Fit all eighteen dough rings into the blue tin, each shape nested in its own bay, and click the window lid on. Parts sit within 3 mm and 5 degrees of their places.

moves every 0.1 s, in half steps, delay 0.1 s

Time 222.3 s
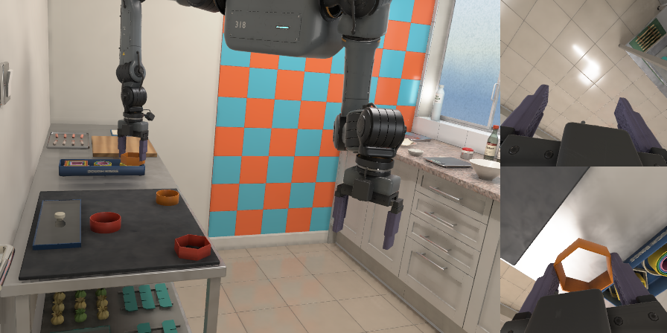C515 R405607643499600498405499530072e399463654 L561588454499600500421499561094e571550541

R471506596500490500500
R471506594500492500500
R474510582500492500500
R478512571500492500500
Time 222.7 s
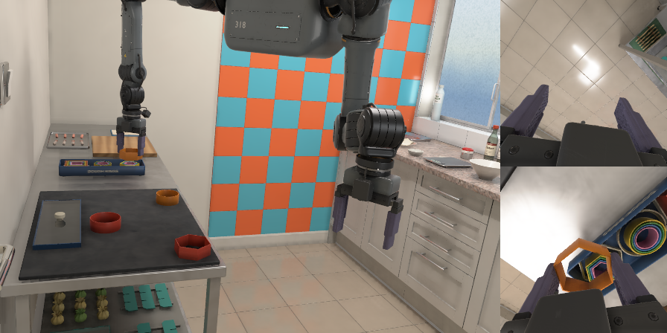C515 R398609664499600498403499523072e400464655 L561588454499600500421499561094e571550541

R485516552
R490518537502498500500
R494520517502498500500
R497518503
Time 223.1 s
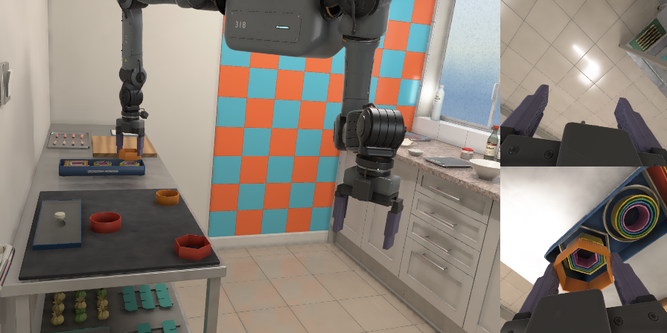C515 R395612674499600498402499520072e400469655 L561588454499600500421499561094e572550541

R498518500
R498516500
R500510498
hold
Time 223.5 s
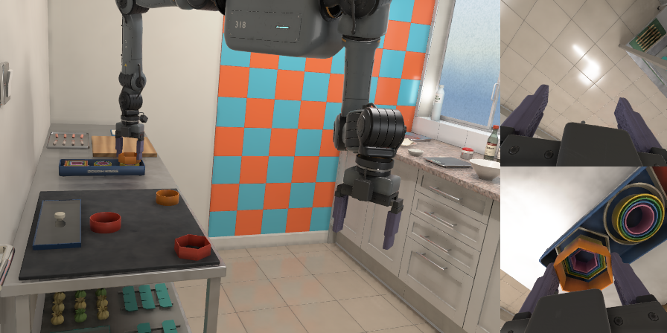C515 R395616674499600498402499519072e400473655 L561588454499600500421499561094e572550541

hold
R500502502
R501504504
hold
hold
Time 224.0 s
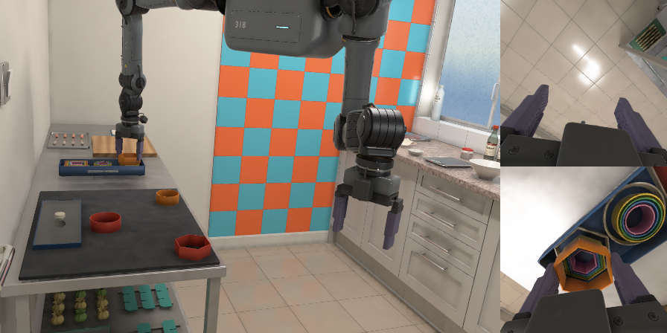C515 R395617674499600498402499519072e400474655 L561588454499600500421499561094e572550541

hold
R500502498
R500504498
hold
hold
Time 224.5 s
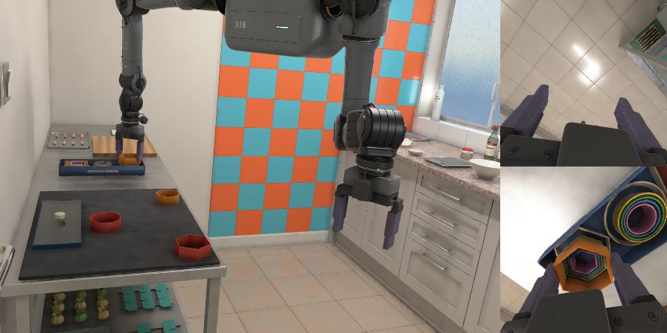C515 R395617674499600498402499519072e400475655 L561588454499600500421499561094e572550541

hold
R500502500
R500506500
R500510500
R498510500
R498508500
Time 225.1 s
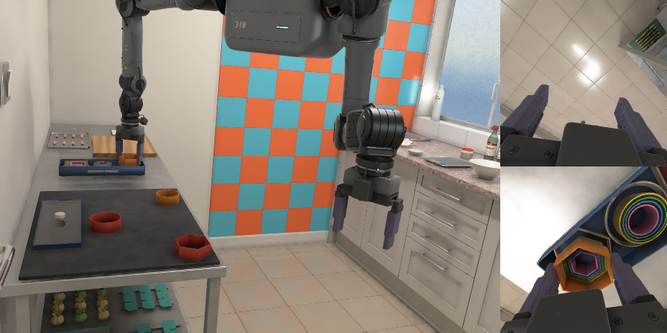C515 R395619674499600498402499519072e400476655 L561588454499600500421499561094e572550541

R500508500
R500510500
R500510500
R500510500
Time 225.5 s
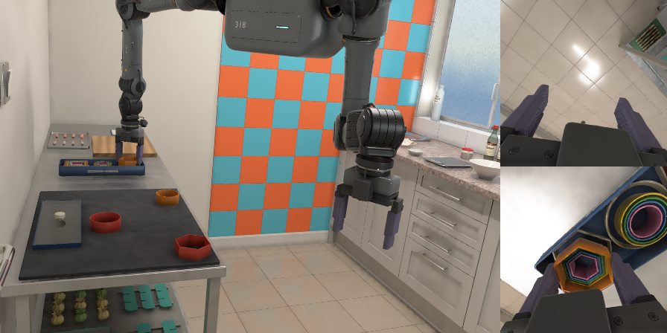C515 R395621674499600498402499519072e401478655 L561588454499600500421499561094e572550541

R500510500
R500510500
R500510500
R500508500
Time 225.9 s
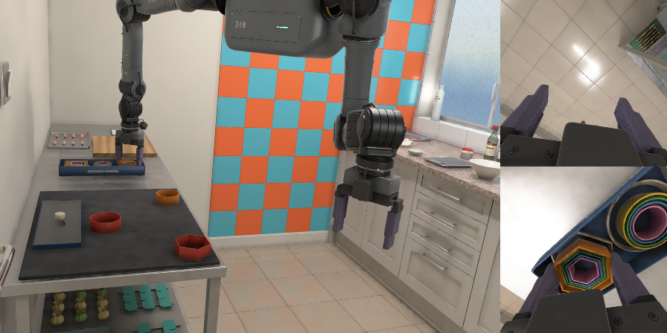C515 R395623674499600498402499519072e401480655 L561588454499600500421499561094e572550541

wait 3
R500500500500500500496
R500500500500500500509
R500502502
hold
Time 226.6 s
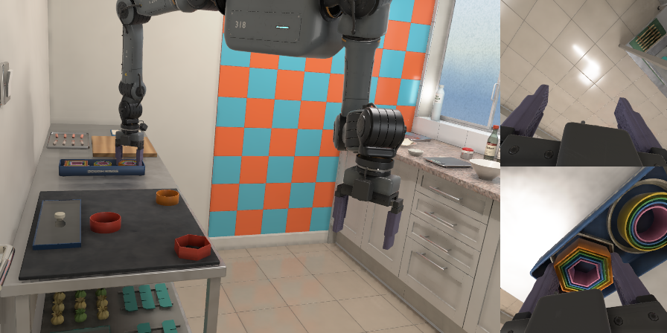C515 R395624674499600498402499519072e401482655 L561588454499600500421499561094e572550541

R500502500
R500502500
R500502500
hold
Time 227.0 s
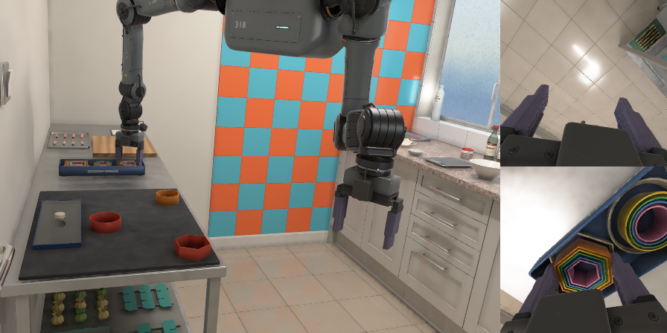C515 R395624674499600498402499519072e401482655 L561588454499600500421499561094e572550541

hold
R500500500500500500514
R500500500500500500505
hold
hold
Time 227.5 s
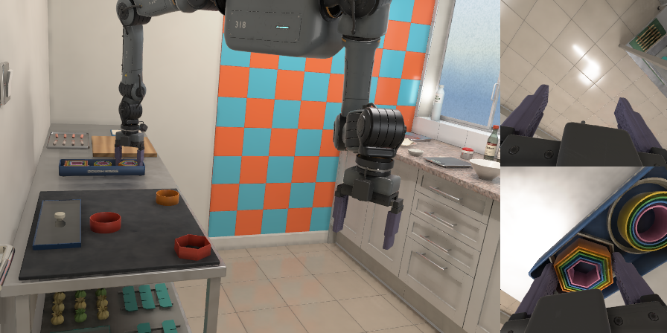C515 R395625674499600498402499519084e401482655 L561588454499600500421499561094e572550541

R500500500500500500497
hold
hold
hold
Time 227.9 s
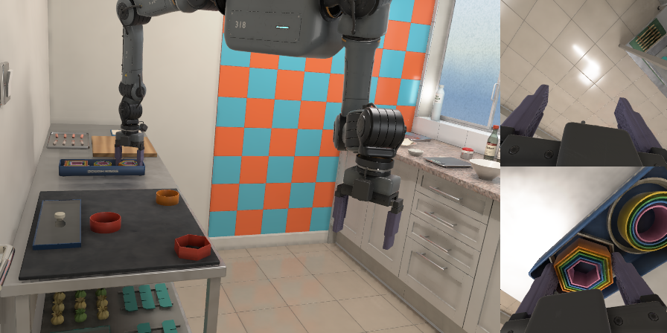C515 R395625674499600498402499519083e401482655 L561588454499600500421499561094e572550541

R500500500500500500497
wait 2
R500500500500500500509
hold
R500500500500500500497
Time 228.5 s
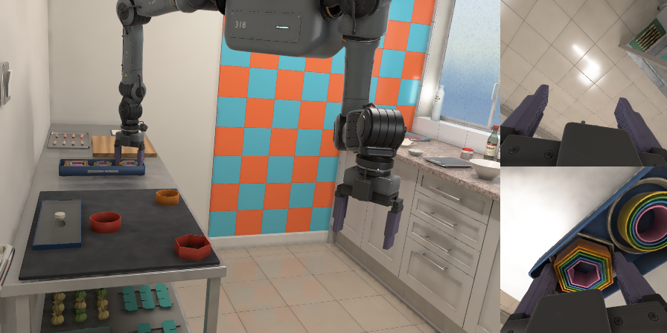C515 R395625674499600498402499519080e401482655 L561588454499600500421499561094e572550541

hold
hold
hold
hold
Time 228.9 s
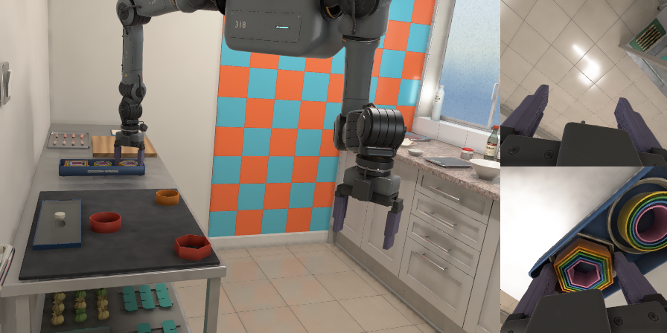C515 R395625674499600498402499519080e401482655 L561588454499600500421499561094e572550541

hold
hold
R500490500
R500478500
R500466500
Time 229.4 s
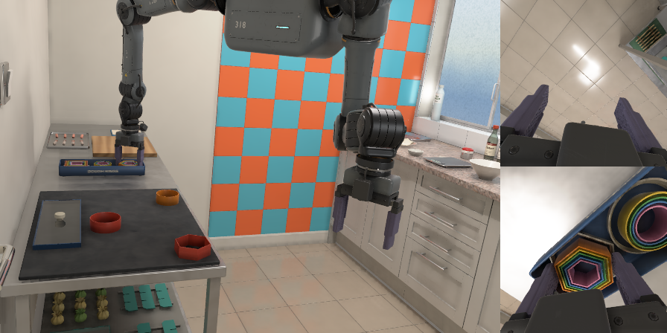C515 R395624674499600498402499519077e401481655 L561588454499600500421499561094e572550541

R503458495500500500514
R514464472500502500500
R524476448498504500500
R532486427498506500500
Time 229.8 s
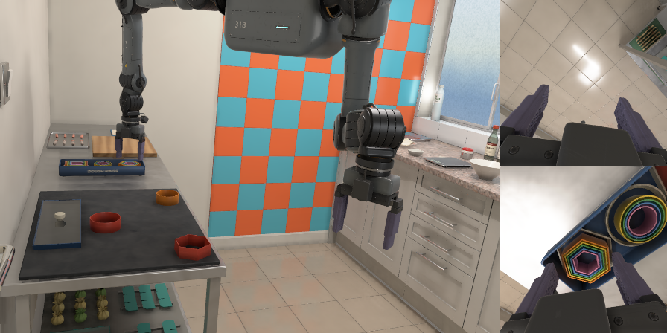C515 R396616672498600499402499520077e400473655 L561588454499600500421499561094e572550541

R538488418500508500500
R540490412500506500500
R542492411500506500500
R542494411500508500500
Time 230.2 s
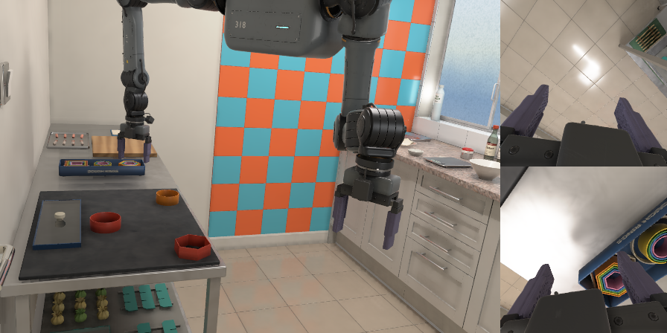C515 R404613654498600498403499525091e399468655 L561588454499600500421499561094e572550541

R542494413500508498500
R542494411500508498500
R542494411500506500500
R542496411500506500500
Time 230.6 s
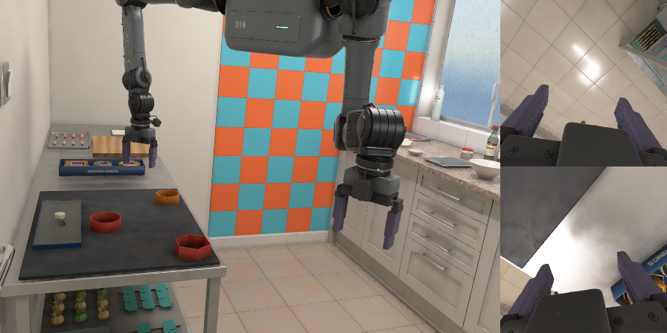C515 R414611635498600499405499531091e399470654 L561588454499600500421499561094e572550541

R541496409500508500500
R541496409500508500500
R542498411500508500500
R542500411500508500500
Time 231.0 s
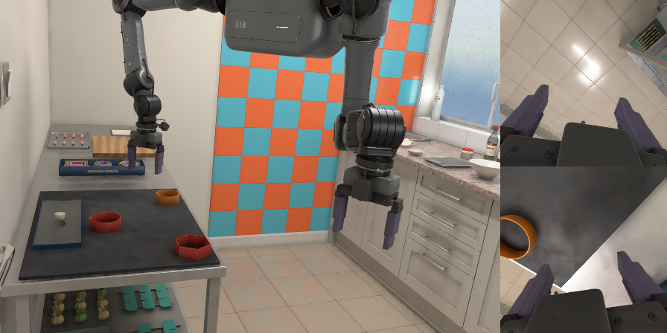C515 R423610615498600499407499536091e398478652 L561588454499600500421499561094e572550541

R541500409500506500500e495564468
R541498409500506498500e495568458
R540498411500508500500e496572452
R542498413500508500500
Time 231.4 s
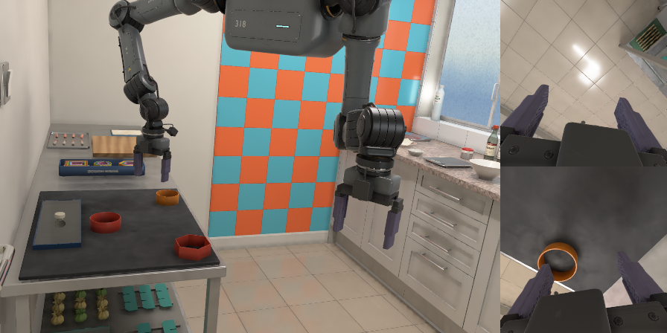C515 R432610595498600499409499541091e398492645 L561587454499600500421499561094e571550542

R544498413500506500500
R542500411500506500500
R542502411500508500500
R542500411500508500500
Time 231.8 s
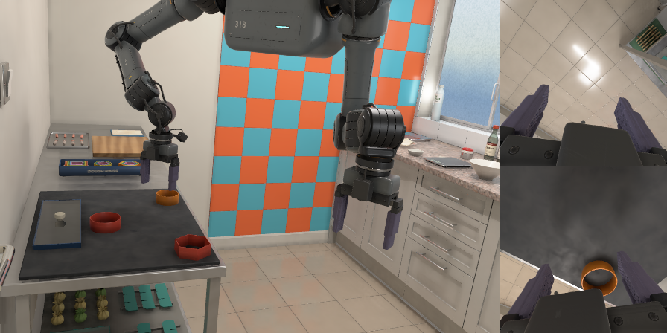C515 R442610575498600498411499546091e399509632 L561588454499600500421499561094e572550541

R542500413502508498500
R540502411502508500500e526558399
R542502411500506500500e527546397
R542504411500506500500e520526390
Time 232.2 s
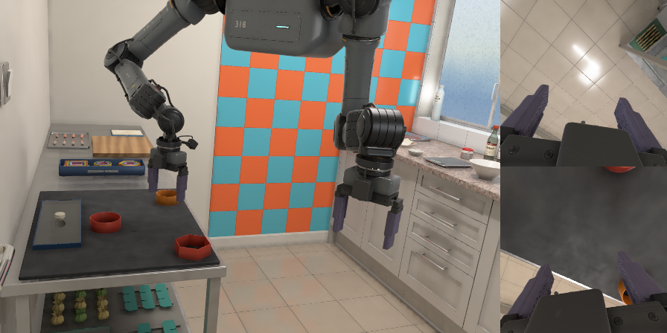C515 R451610555498600499414499551091e405524611 L561587454499600500421499561094e572550541

R542506413500508500500e512506378
R540504411500508500500e513492376
R540506411500506500500e528498391
R540508412500506500500e544508411
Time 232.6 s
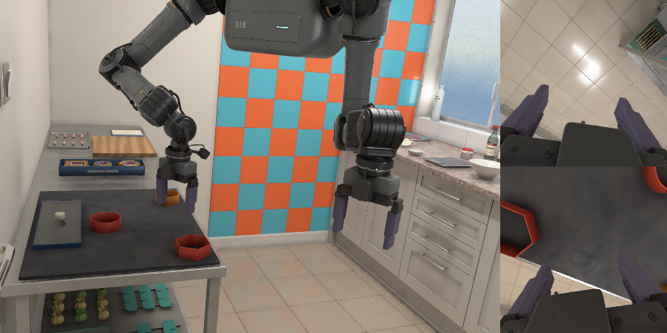C515 R460611535498600499417499556091e408527585 L561588454499600500421499561094e572550541

R541508417500508500500e551510425
R538508422500508500500e549506435
R533512432e545502444
R526514448500504500500
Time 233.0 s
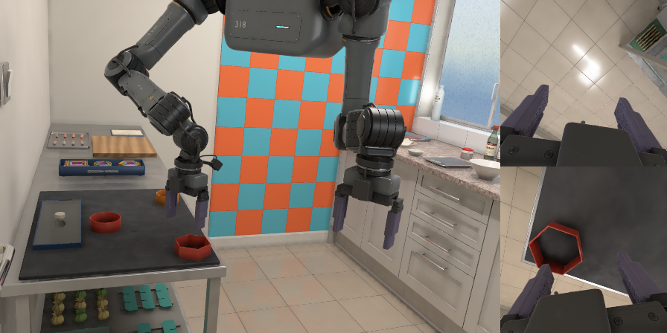C515 R469613517498600499420499560091e419528568 L561587453499600500421499561094e572550541

R518516465
R508518481
R501516494
R500510500
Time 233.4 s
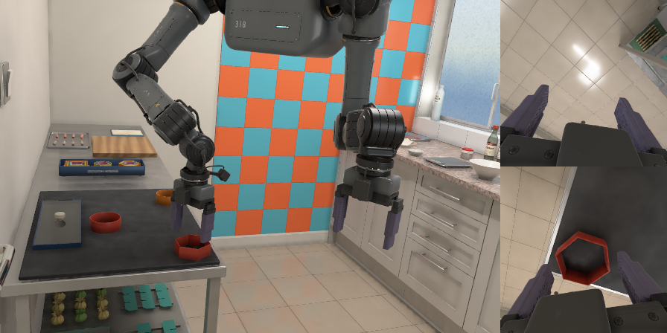C515 R473616508498600500421499562091e426529561 L561588454499600500421499561094e572550541

hold
hold
hold
hold
R500504502
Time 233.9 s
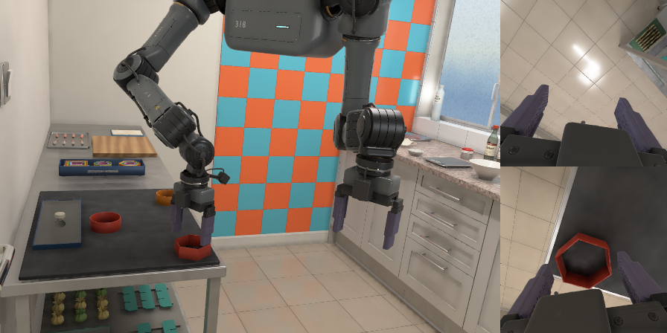C515 R473618508498600499421499562091e426529561 L561588454499600500421499561094e571550541

R502508500500500498500
R502512500
R502512500
R502510500
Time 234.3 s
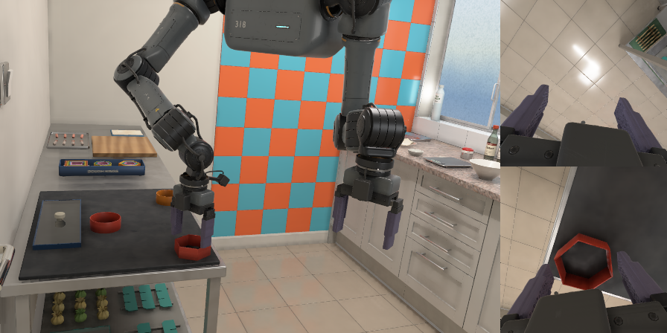C515 R474620508499600500421499562091e426530561 L561588454499600500421499561094e571550541

R500510500
R500510500
R500510500
R500512500
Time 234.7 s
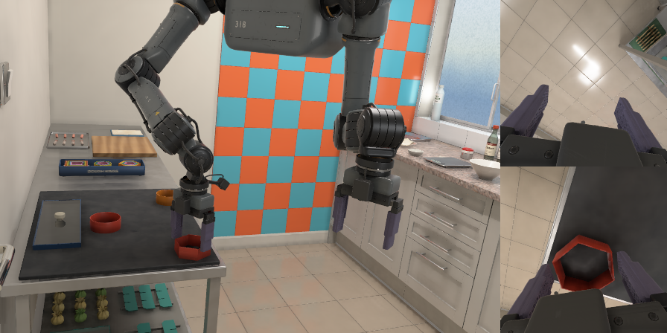C515 R474622508499600500421499562091e427530562 L561588454499600500421499561094e571550541

R500512500
R500508500
hold
hold
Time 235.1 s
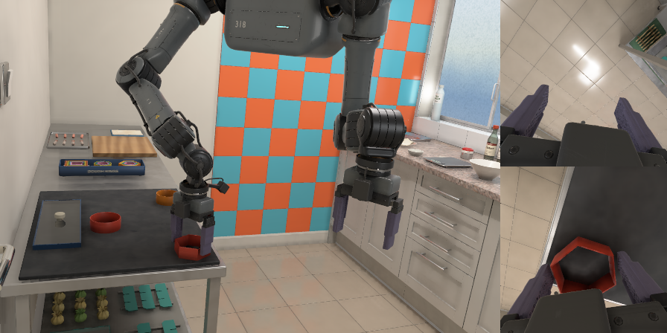C515 R474624508499600500421499562091e428531562 L561588454499600500421499561094e571550541

R500500500500500500497
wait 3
R500498498500500500497
hold
R500500500500500500497
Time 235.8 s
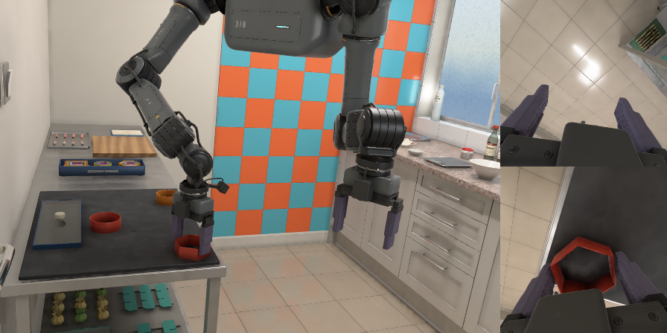C515 R474624508499600500421499562085e428531562 L561588454499600500421499561094e571550541

hold
R500500500500500500497
R500500500
R500500500500500500497
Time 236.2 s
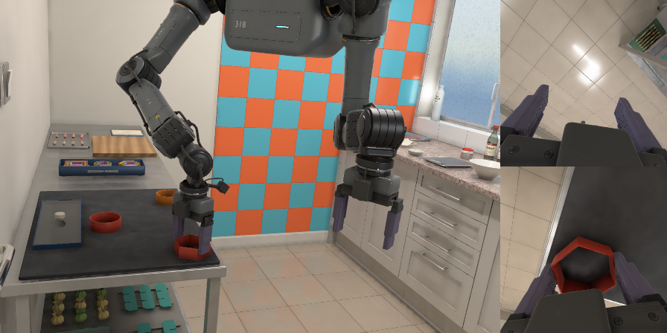C515 R474624508499600500421499562080e428531562 L561588454499600500421499561094e571550541

hold
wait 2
R500490500500500500497
R500478500
R500464500
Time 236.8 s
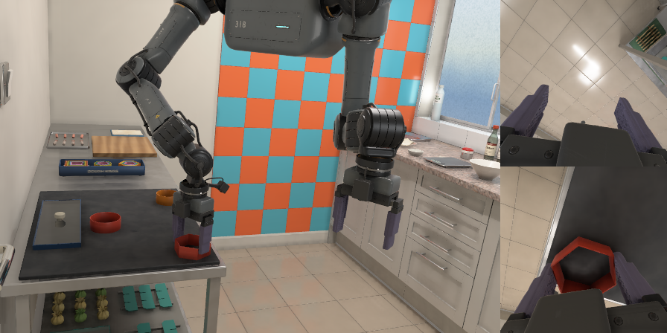C515 R474623508499600500421499562079e427531562 L561588454499600500421499561094e571550541

R499454504
R493454515
R483462531500498500500e466488513
R473474556500496500500e446476523
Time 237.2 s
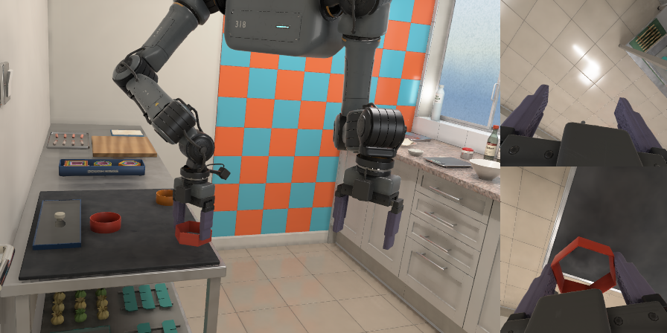C515 R473614510499600499421500562079e425529563 L561587453499600500421499561094e571550541

R463482576502494500500e444484549
R458486587502492500500
R459490591500492500500
R458492591500492498500
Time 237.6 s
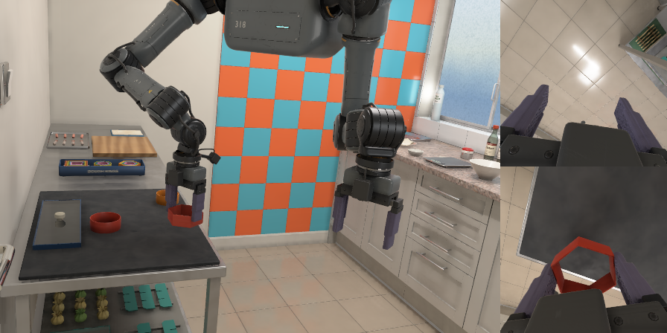C515 R466609525499600499419499558079e413526573 L561587454499600500421499561094e571550541

R456494591502492500500
R458496591502494500500
R459496591500494500500
R457496593500492500500
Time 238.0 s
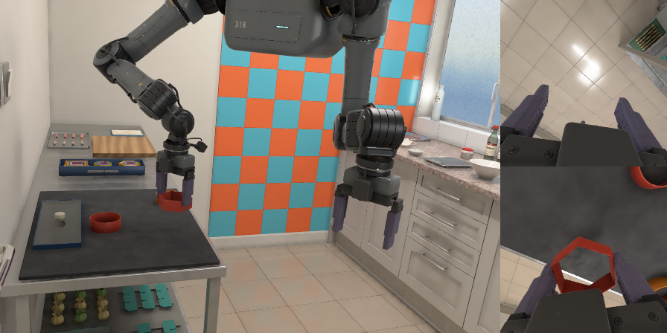C515 R456607545499600500416499554079e402522593 L561587453499600500421499561094e571550541

R458496591500492500500
R458498591500492500500e472442600
R457498593500492500500
R457496593500492500500
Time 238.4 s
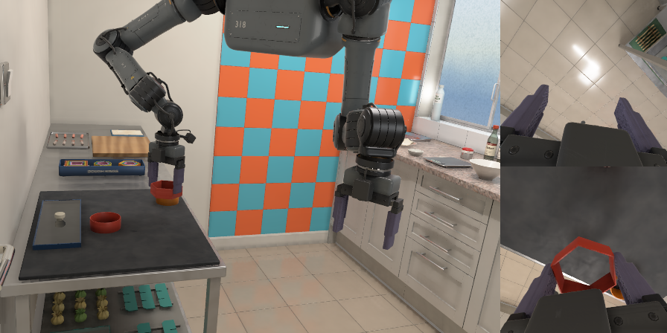C515 R447607566499600499412499548079e395512615 L561587454499600500421499561094e571550541

R458496591500492500500
R458498591500494500500
R458500589498494500500
R456500589498492500500
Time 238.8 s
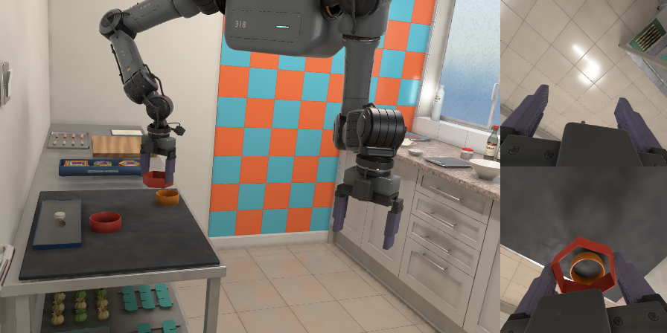C515 R437606586498600500410499543079e394496636 L561588454499600500421499561094e571550541

R456500589500492500500
R456500589500492500500
R458502591500492500500
R457500593500492500500
